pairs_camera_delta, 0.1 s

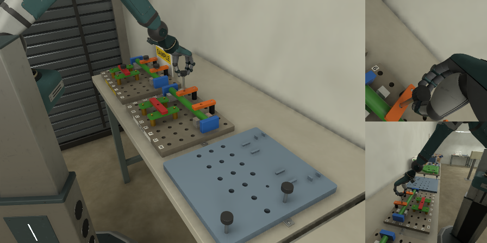R 2 -212 1257, 5 83 56, 82 -35 45, 24, tips 15 27 124, 24 67 125, 7 67 125. Base. Camera 1529, -6 -84 -54

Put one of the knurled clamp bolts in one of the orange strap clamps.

position x=+0 y=+3 z=+2 rotation rx=+0.0 ry=+0.0 rz=-0.1 grip=-15 thumb thumb_x=+2 thumb_y=+18 thumb_z=-5 index index_x=-2 index_y=-10 index_z=-3 middle middle_x=+0 middle_y=-7 middle_z=-3 | base forward=+0 left=+0 turn_left=+0.0
